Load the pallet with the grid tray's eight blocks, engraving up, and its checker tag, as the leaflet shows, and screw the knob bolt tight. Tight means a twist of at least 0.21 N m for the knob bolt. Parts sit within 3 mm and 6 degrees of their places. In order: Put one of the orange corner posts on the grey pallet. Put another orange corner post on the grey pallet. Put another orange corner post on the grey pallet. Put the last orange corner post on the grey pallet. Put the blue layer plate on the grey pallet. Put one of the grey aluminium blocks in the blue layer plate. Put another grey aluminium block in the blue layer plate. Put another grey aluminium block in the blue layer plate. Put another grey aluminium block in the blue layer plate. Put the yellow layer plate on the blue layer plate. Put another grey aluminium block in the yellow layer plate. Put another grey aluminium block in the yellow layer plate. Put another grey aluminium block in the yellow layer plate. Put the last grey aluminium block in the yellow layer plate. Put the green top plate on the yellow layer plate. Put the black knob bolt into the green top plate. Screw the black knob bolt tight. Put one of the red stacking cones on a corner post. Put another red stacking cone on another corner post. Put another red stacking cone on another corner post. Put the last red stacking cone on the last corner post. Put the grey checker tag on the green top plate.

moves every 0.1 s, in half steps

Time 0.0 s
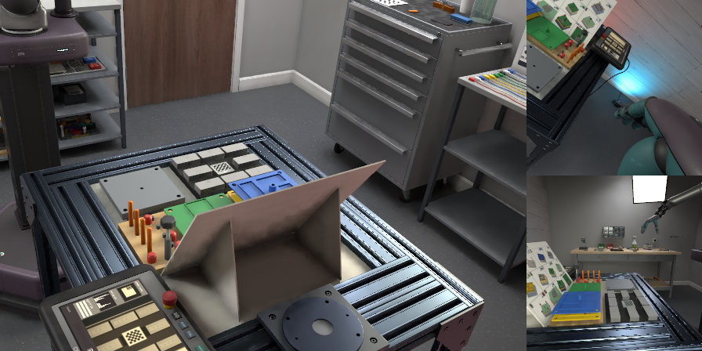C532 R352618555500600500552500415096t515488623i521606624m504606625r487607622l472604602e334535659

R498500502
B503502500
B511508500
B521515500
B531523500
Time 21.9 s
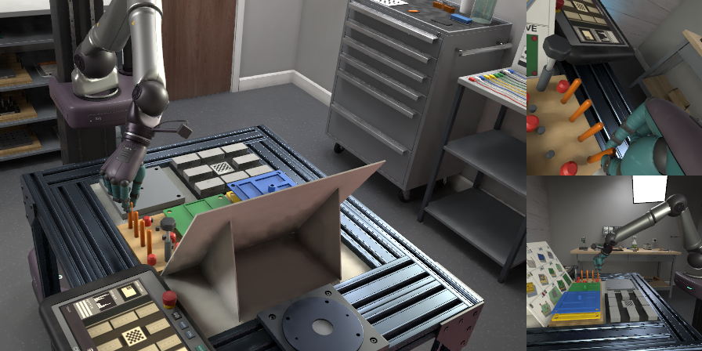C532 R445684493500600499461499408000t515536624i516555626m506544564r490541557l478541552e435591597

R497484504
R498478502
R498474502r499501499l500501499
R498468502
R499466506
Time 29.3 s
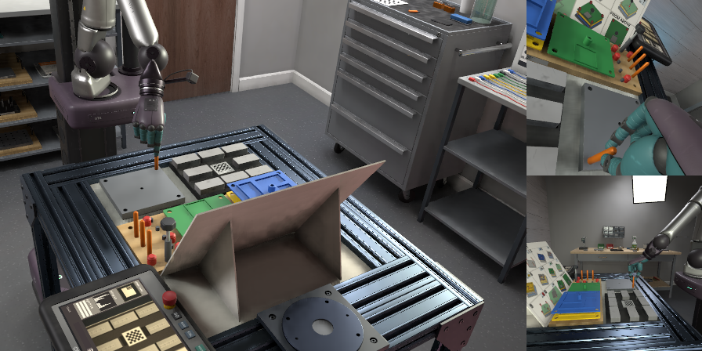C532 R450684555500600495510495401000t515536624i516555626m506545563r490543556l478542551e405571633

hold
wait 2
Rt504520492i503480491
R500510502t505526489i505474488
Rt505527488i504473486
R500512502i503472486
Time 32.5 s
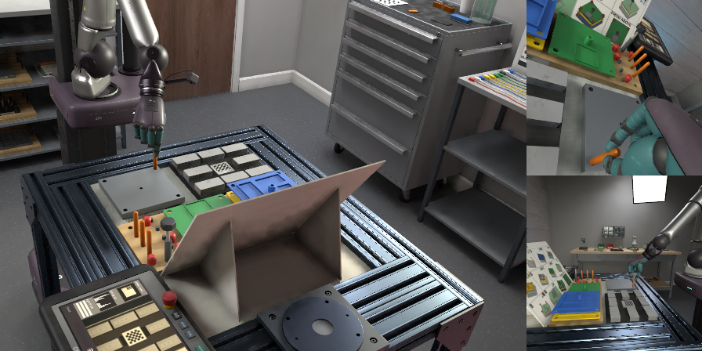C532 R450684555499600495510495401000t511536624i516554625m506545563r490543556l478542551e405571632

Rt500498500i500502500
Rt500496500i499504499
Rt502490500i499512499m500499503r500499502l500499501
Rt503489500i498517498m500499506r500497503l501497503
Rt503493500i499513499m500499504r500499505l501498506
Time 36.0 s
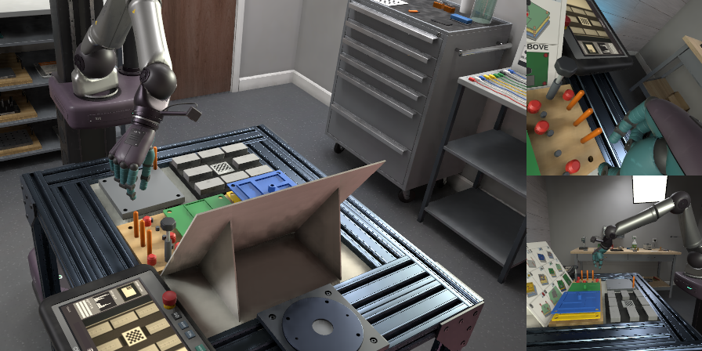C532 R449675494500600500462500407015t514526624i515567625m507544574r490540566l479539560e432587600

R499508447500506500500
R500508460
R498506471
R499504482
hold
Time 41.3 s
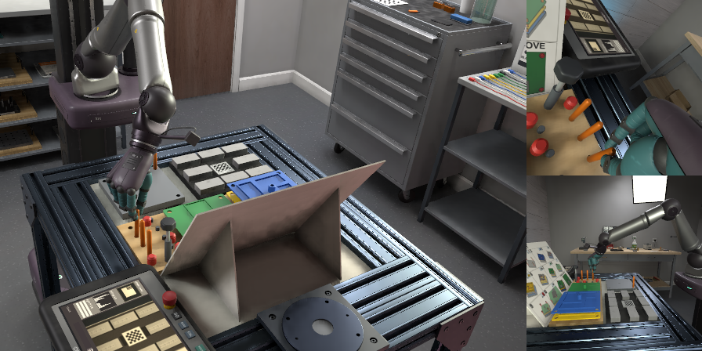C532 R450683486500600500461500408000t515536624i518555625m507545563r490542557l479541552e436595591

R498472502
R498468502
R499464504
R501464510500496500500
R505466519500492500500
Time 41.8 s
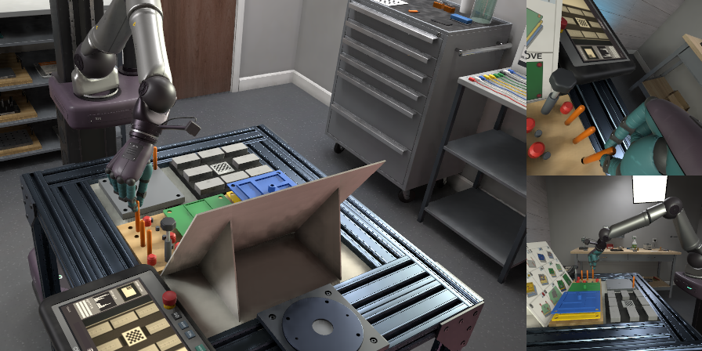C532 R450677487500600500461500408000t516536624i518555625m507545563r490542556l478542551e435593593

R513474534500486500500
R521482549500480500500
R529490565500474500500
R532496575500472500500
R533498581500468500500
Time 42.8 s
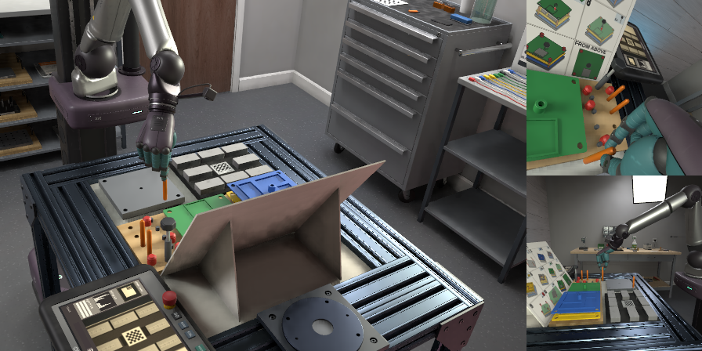C532 R461674512500600500494500400000t516536624i518555625m507545563r490542556l478542551e425580611

R525508566500476500500
R522512558500482500500
R518516545500488500500
R511518534
R507514523
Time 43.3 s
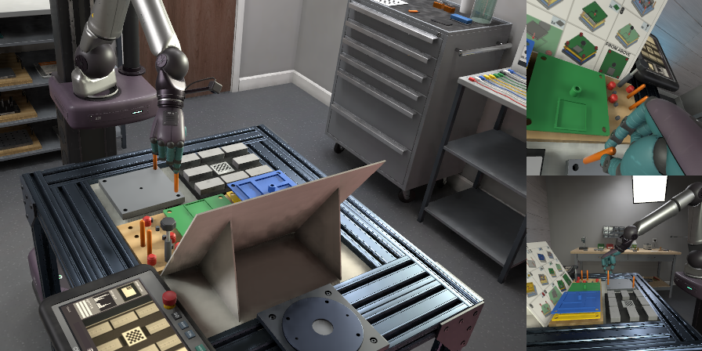C532 R466676523500600500508500400000t516536624i518555625m507545563r490542556l478542551e423577616

R506510515500498498500
Rt504516494r500501500
R499502504
hold
hold
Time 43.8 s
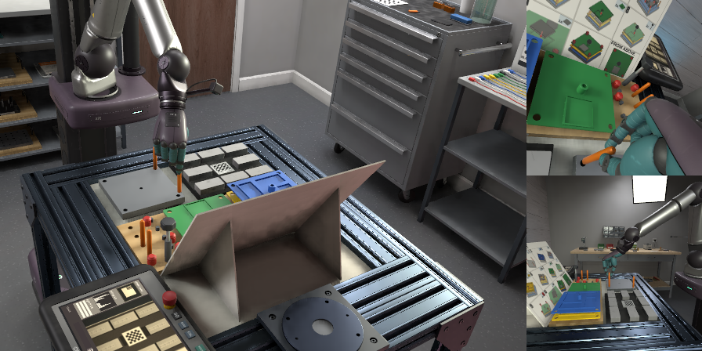C532 R467678526500600500509500400000t517536624i518555625m507545563r490543556l478542551e423577617

hold
R498500502
R497500504500500502500
R497504504498500502500
R496506501
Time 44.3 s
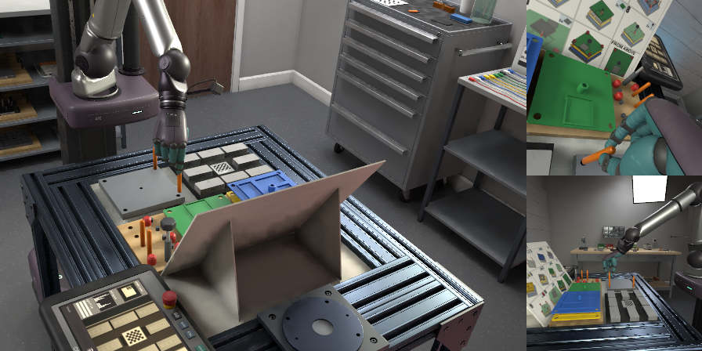C532 R467678526500600500509500400000t518536624i518555625m507545563r490543556l478542551e424577617

R496506501498500502500t501515494
R496506501498500502500
R495504503498500502500
R497504504498500502500
hold
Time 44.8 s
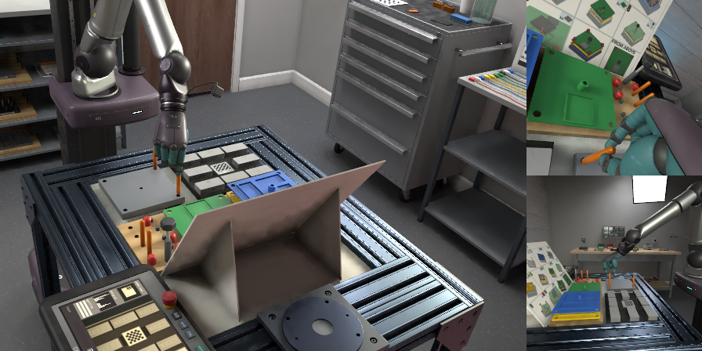C532 R467679526499600498510498400000t518536624i518555625m507545563r490543556l478542551e425578618

hold
hold
R496498497498500500500
R496500497496500499500
hold
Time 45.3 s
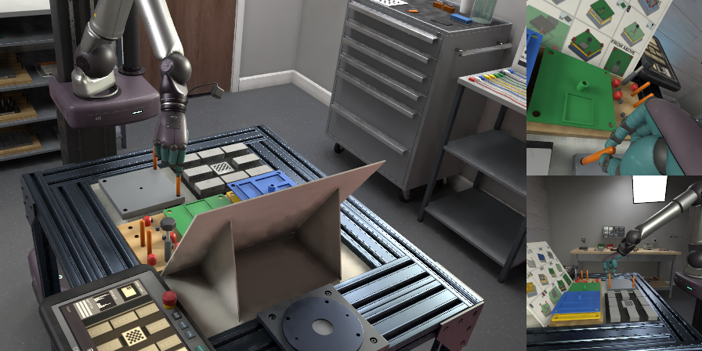C532 R467680526498600497510497400000t518536624i518555625m507545563r490543556l478542551e426578618

R498500500
hold
R498498500
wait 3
R498500500t500515495
R498502500
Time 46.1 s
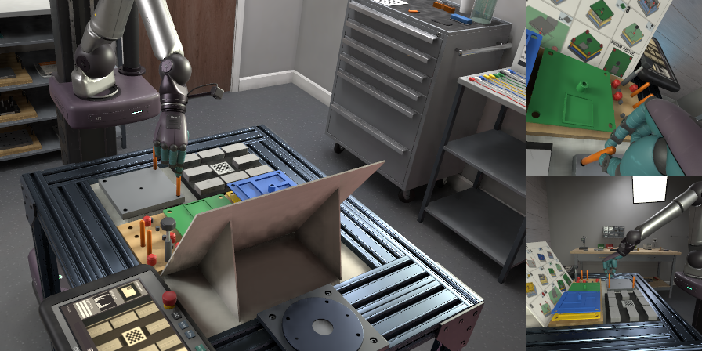C532 R467680526498600496510496401000t518536624i518555625m507545563r490543556l478542551e426578618

R498504500
R498504502
R497506504
R497508504
R498510502
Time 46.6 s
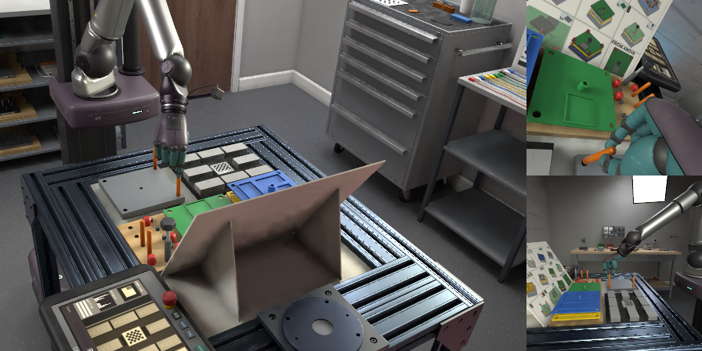C532 R467680526499600496510496401000t516536624i518555625m507545563r490543556l478542551e427578618

R496514499
R496516499
R498520500
R498522502
R498524502
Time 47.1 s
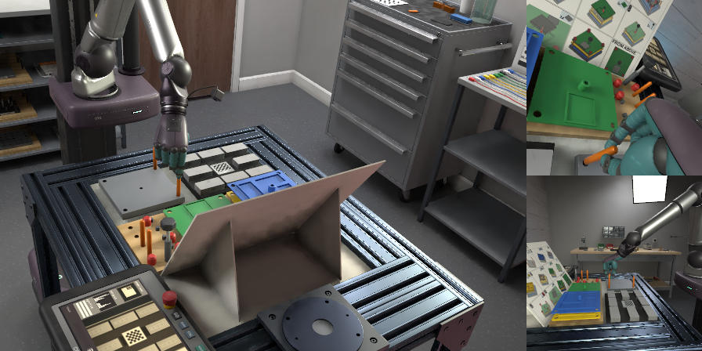C532 R467682526499600496510496401000t515537623i518552624m507545563r490543556l478542551e428579618

R496516499
R496512501t504514495i501489496
R494514501
R496516501
R496518501
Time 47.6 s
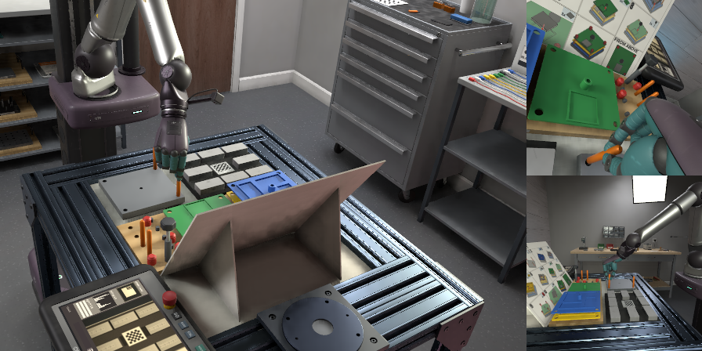C532 R467683526499600496510496401000t514539623i518551624m507545563r490543556l478542551e429580617

hold
hold
hold
R496506501
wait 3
R495504503
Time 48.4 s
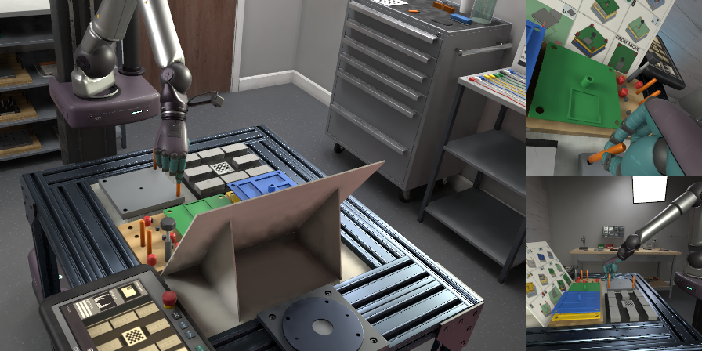C532 R467685526499600496510496401000t516539623i518551625m507545563r490543556l478542551e430580617

R495502503
R496500501
R496498501
hold
R497496504
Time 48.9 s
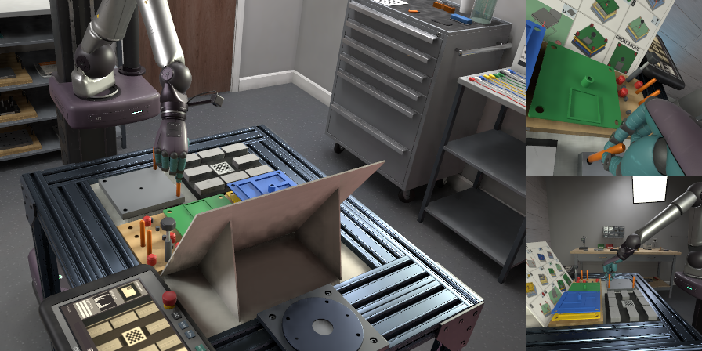C532 R467685526498600496510496401000t516539623i518551625m507545563r490543556l478542551e430580617

hold
hold
hold
R498498502
hold
hold
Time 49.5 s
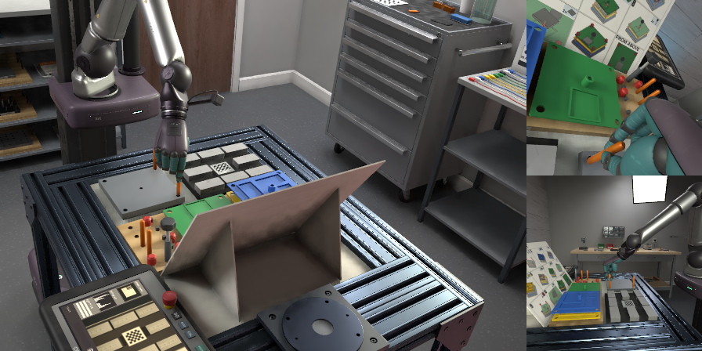C532 R467684526498600496510496401000t517539623i518552625m507545563r490543556l478542551e429580618

hold
R496498501498500500500
R496498501496500497500
hold
R496496499494500497500
R496498499494500497500
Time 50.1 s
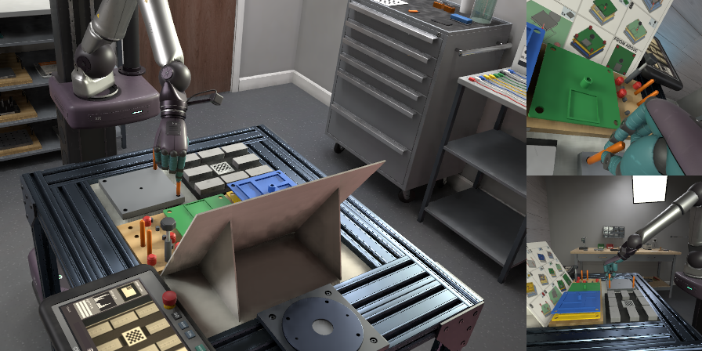C532 R467684526499600494509494401000t517539623i518552625m507545563r490543556l478542551e430580619

hold
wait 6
R498500500
hold
R496502499
R496502501
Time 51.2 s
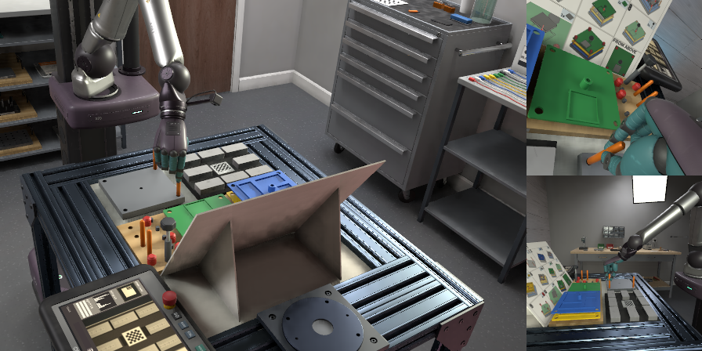C532 R467685526500600492510492401000t517539623i518552625m507545563r490543556l478542551e431580620

R496502501
R498502502
R498502502
R498502502
hold
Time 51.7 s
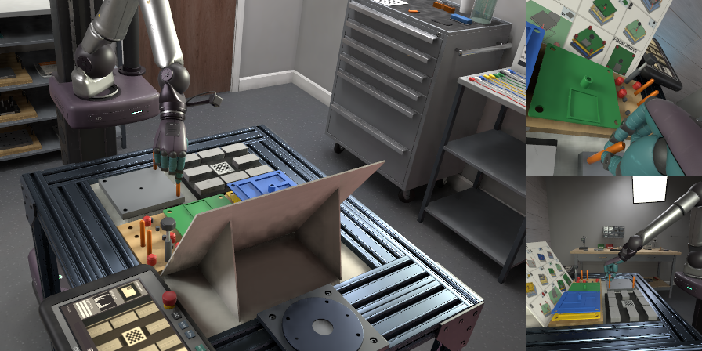C532 R467685526500600492510492401000t517539623i518552625m507545563r490543556l478542551e431580620

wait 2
R498500500
R496502501
R498504502t503512496i502487494
R498504502
R498506500
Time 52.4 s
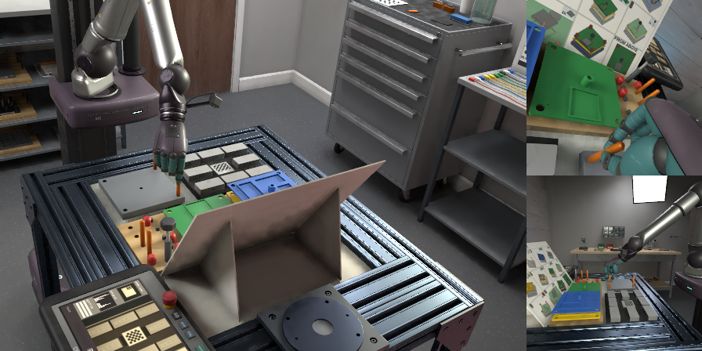C532 R467686527500600492510492401000t518539623i519551625m507545563r490543556l478542551e432581620

R498506500
R498508500
R498508502
R498508502
R498508500
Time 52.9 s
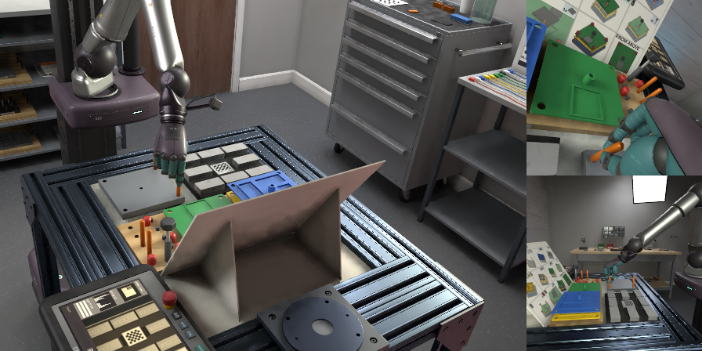C532 R467688526500600492510492401000t518539623i519551625m507545563r490543556l478542551e433581619

R498508500
R498508500
R498508500
R498508502
R498510502
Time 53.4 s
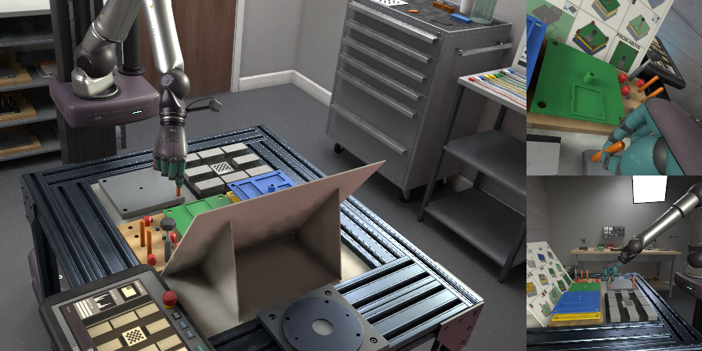C532 R467689526500600492509492401000t517539623i519551624m507545563r490543556l478542551e434582619

R498510502
R498510502500500500500
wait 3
R498508502t502506498i500493497
R496506501t500499500i500499500
R496504501t500498500i500502500
Rt500496500i500504500
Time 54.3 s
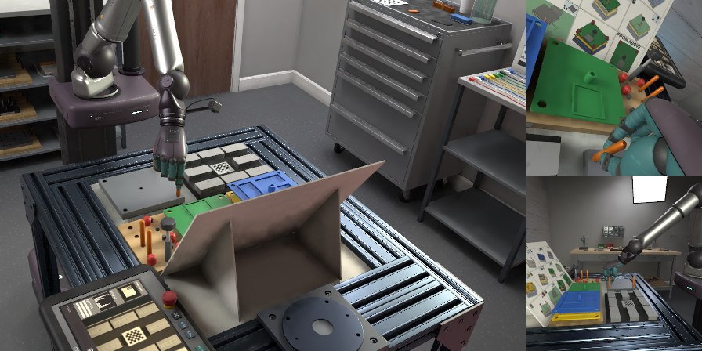C532 R467690526500600492509492401000t517537623i519553625m507545563r490543556l478542551e435582619

Rt500490500i500512500m500499503r500499502l500499501
Rt499488500i499515500m500499507r500500504l501498505
Rt499492501i497512501m500498507r500499504l500499504
Rt499497501i497505501m500499507r500497504l501498504
R498498500i497500500m500500505r500498504l500499504
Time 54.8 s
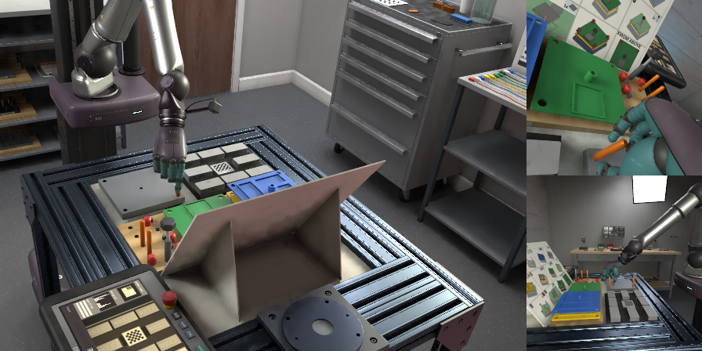C532 R467690526500600492510492401015t516526624i517568625m507543569r490542560l478540555e435582619

Rt499501500r500499504l501499504
Rt499500500r500501503l500501503
Rm499500501r500500502l500500502
Rr500500502l500500501
R498494500
R498490500
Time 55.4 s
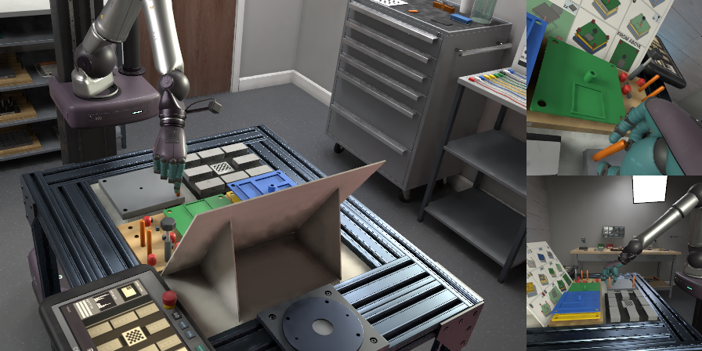C532 R467690526500600492510492401014t515526624i515567625m506543574r490540566l479539560e435582619

R498480500
R498470502
R498462500
R498456500
R496454497
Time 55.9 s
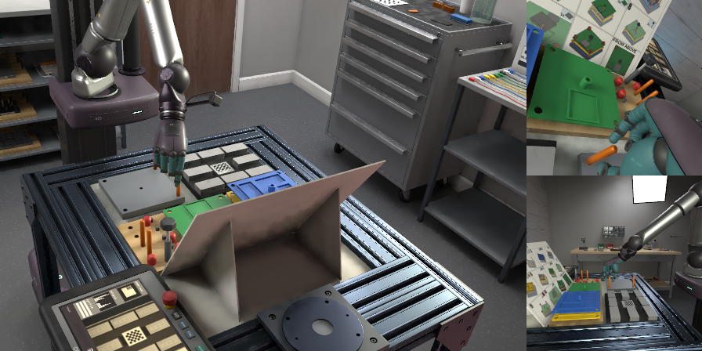C532 R467685526500600492509492401014t515526624i515567625m506543574r490540566l479539560e431580620

R497454495
R493458489500504500500
R491464479502508500500
R486472460502514498500
R480478441502520498500
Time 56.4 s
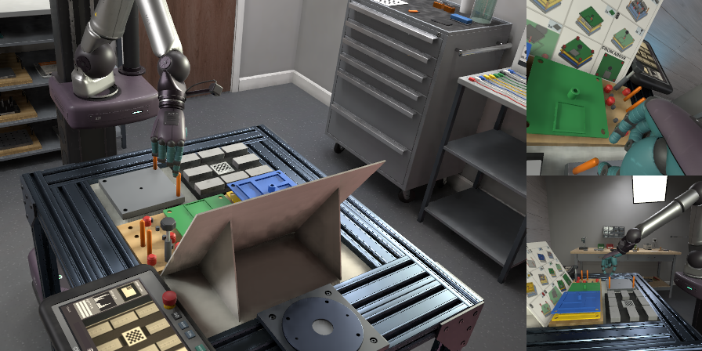C532 R466676523500600493506493400014t515526624i515567625m506543574r490540566l479539560e426578619

R474488426504526499500
R472494415504530499500e520526442
R470498411504532499500
R469498407504532499500
R469498405504532499500
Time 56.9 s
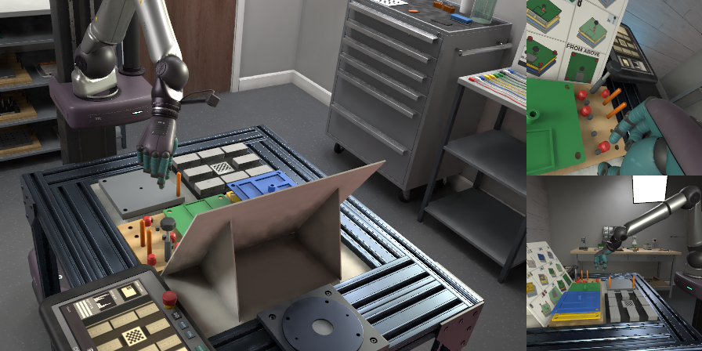C532 R461675506500600496486496401014t515526624i515567625m506543574r490540566l479539560e430583608

R470498401504532499500
R471498403504532499500
R475500409504528499500
R481502421504524499500
R486506431502518498500
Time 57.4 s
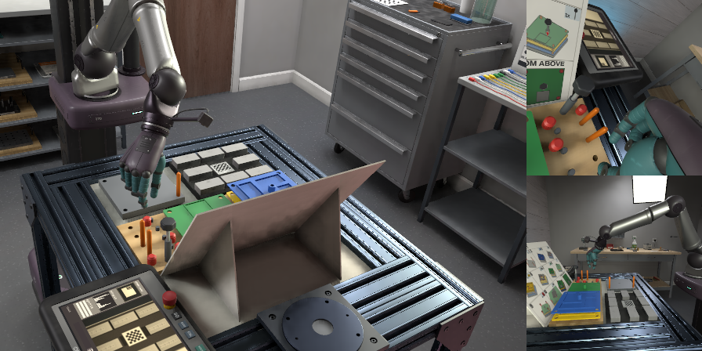C532 R456675487500600499466499406014t515526624i515567625m506543574r490540566l479539560e435593594

R490506444
R492508456500506500500
R494506471
hold
R497500492
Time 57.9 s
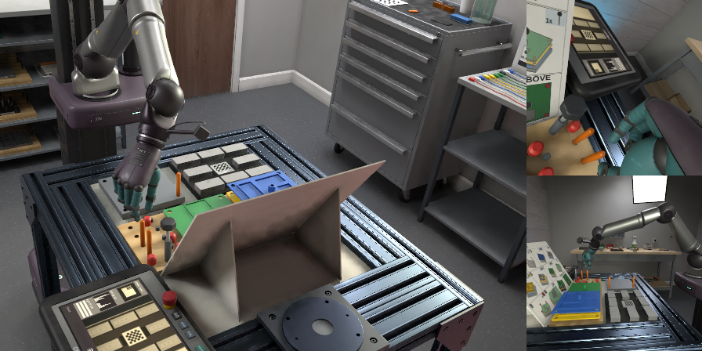C532 R455676479500600500461500408014t515526624i515567625m506543574r490540566l479539560e436599586

hold
hold
hold
R498500502
R497502504
R495508503
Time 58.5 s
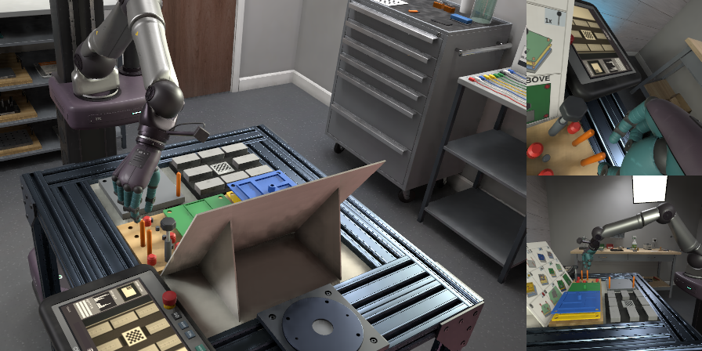C532 R455677478500600500461500408014t515526624i515567625m506543574r490540566l479539560e436599586

R495512503
R495518503
R497520504
R498522502
R498522502
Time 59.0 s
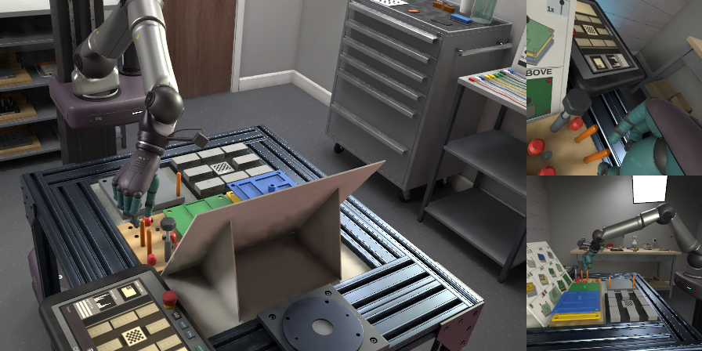C532 R454681479500600500461500408014t515526624i515567625m506543574r490540566l479539560e437600586

R496522501
R496520501
R496516501
hold
R498506502
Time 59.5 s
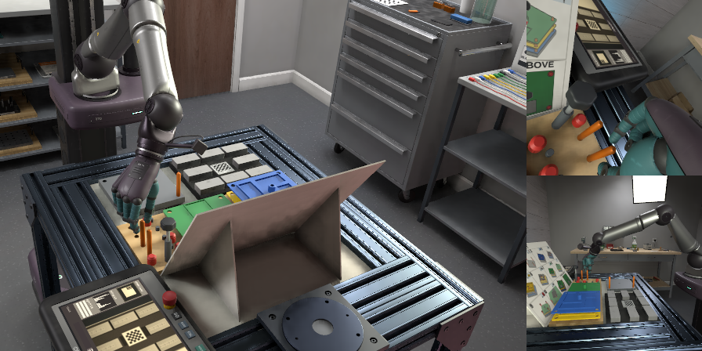C532 R454684479500600500461500408014t515526624i515567625m506543574r490540566l479539560e438601585

hold
R498500502
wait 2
Rt500505500i500496500
hold
Rt500505500
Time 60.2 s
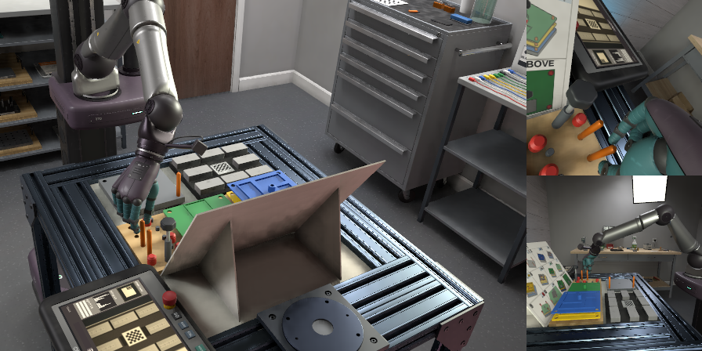C532 R454685479500600500461500408012t515528624i515566625m506543574r490540566l479539560e438601585

Rt500504500i500496500
Rt500504500i500496500
Rt500504500i500496500
Rt500504500i500496500
Rt500504500i501496500
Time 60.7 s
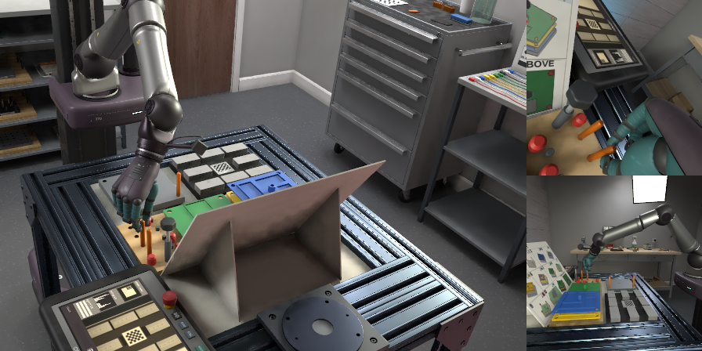C532 R454685479500600500461500408002t515535624i516560625m506543574r490540566l479539560e438601585

Rt500505500i501496500
Rt500501500i500499500
Rt500507497i500493497m500500499r500500499l500500499
Rt501513495i502486495m501500497r500500497l501500497
Rt502517493i503483493
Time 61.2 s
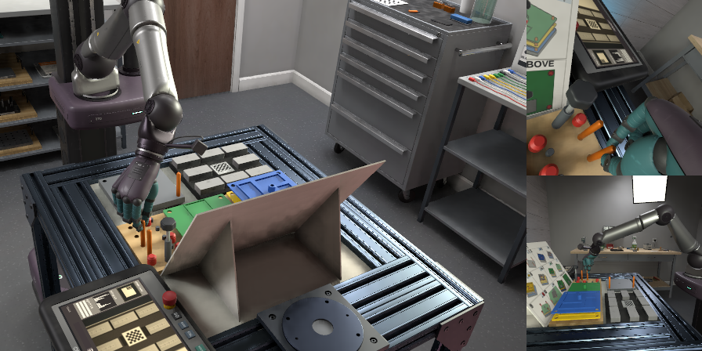C532 R454685479500600500461500408000t515537624i516557625m506543573r490540565l479539559e438601585

Ri503485494m500500497r500500497
Ri503485494m500500497r500500497l501501497
Rm500500497
Ri502484494m500500497r500500497
Rm500500497r500501497l500500498
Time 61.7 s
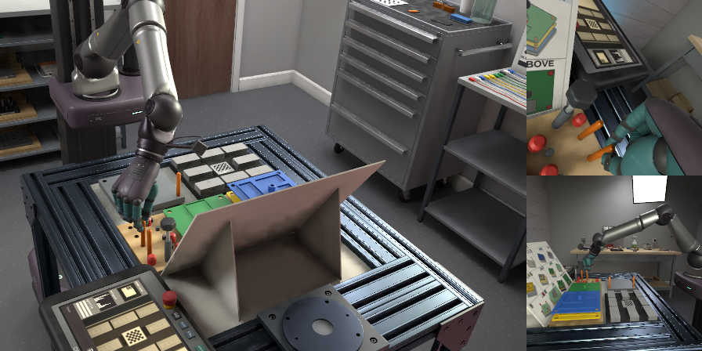C532 R454685479500600500461500408000t515538624i518557625m506544568r490540561l480540555e438601585

hold
Rm500500497r500501497l500500498
hold
hold
R498494502t503516494m500501498r500501498l500501499
R498490500
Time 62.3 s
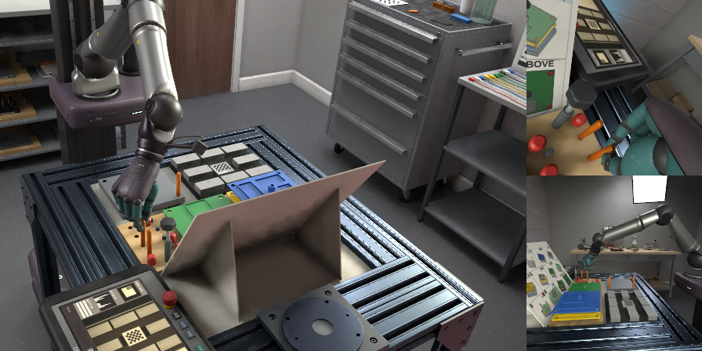C532 R454684479500600500461500408000t515538624i517557625m506544564r490542557l479540552e438601585

R498486500
R498482502
R498478502r499501499l500501500
R497470504
R495464503
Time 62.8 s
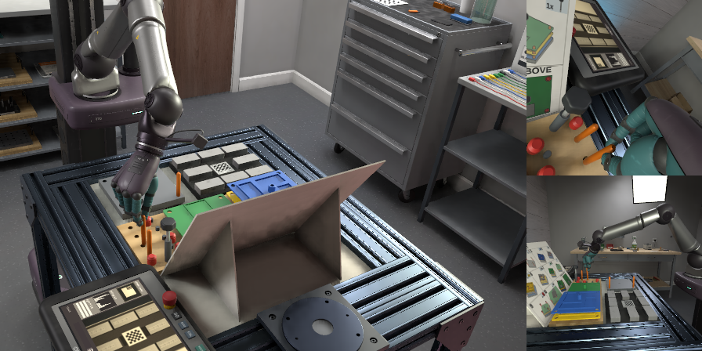C532 R454681479500600500461500408000t515538624i517557625m506545563r490543556l478541551e437600586

R493462507
R488462512500498500500
R480468525500494500500
R472474542500488500500
R466482558500484500500
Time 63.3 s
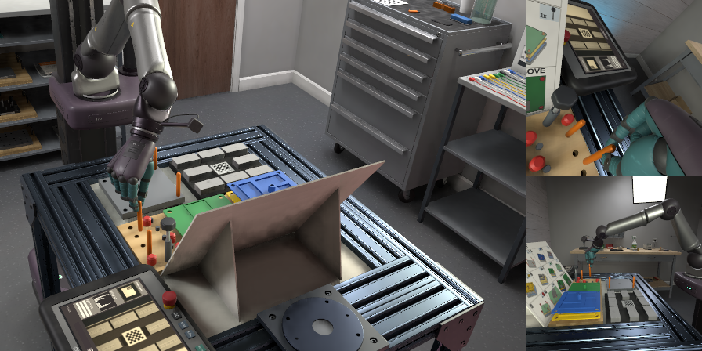C532 R452674482500600500463500407000t515538624i517557625m506545563r489543556l478542551e434594590

R460492567500482500500
R455498572500480500500
R451502576500480500500
R451502578500480500500t504516494
R450500580500480500500
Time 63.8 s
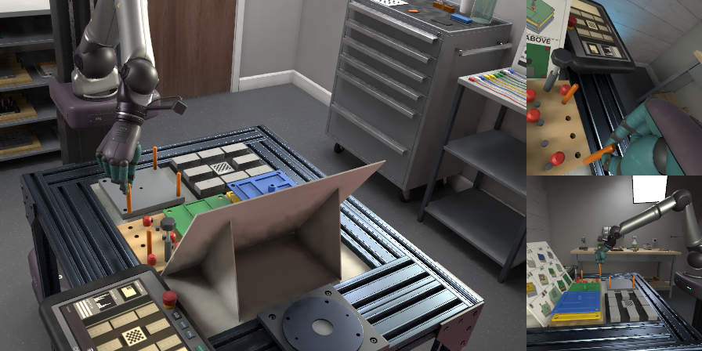C532 R442674498500600499478499403000t516538624i517556625m506545563r489543556l478542551e425583601

R452498580502478500500
R452498582502478500500
R452500582502478500500
R452500582500480500500
R452500582500480500500
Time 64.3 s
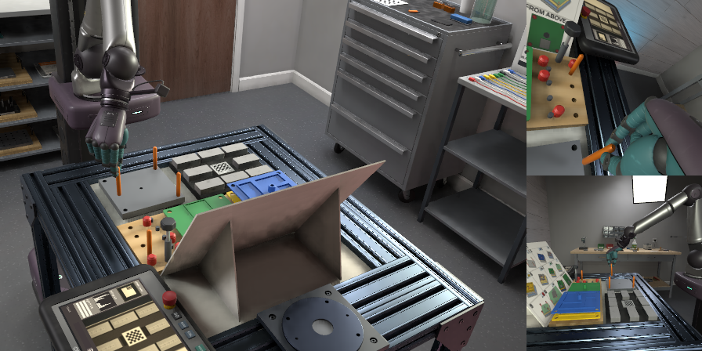C532 R433674514500600500492500400000t517538624i517556625m506545563r489543556l478542551e414575613

R456500583500480500500
R458500581500480498500
R459500577500480498500
R460504569502482500500
R463508561502486500500
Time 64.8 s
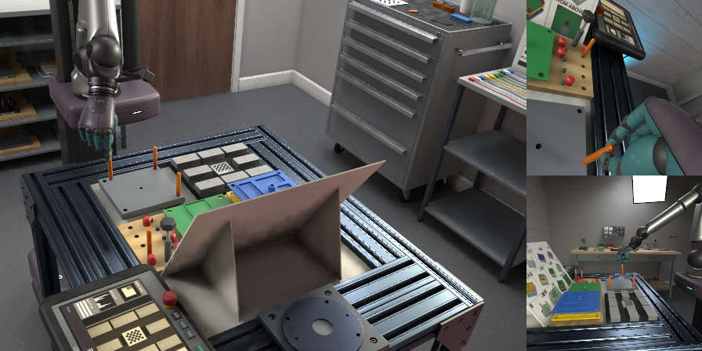C532 R425674528500600500505500400000t517538624i517556625m506545563r489543556l478542551e401571625

R469514550502490500500
R476516539
R482516528500496500500
R487514518
R492510511
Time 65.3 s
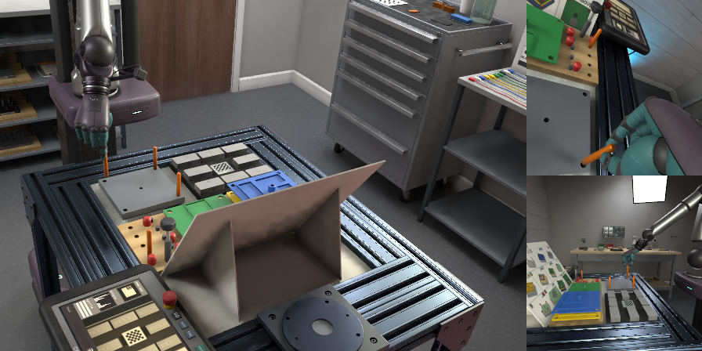C532 R421677536500600500510500400000t517538624i517556625m506545563r489543556l478542551e397570629

R495506505
hold
hold
hold
R498502502498500500500
hold
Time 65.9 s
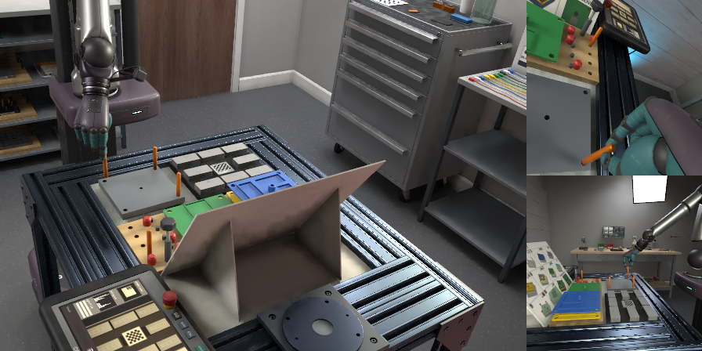C532 R420678536500600499510499400000t517538624i517556625m506545563r489543556l478542551e397570629

R498504502496500499500
R496506501494500499500
R494508501492500499500
R492508501492500499500
R494506501
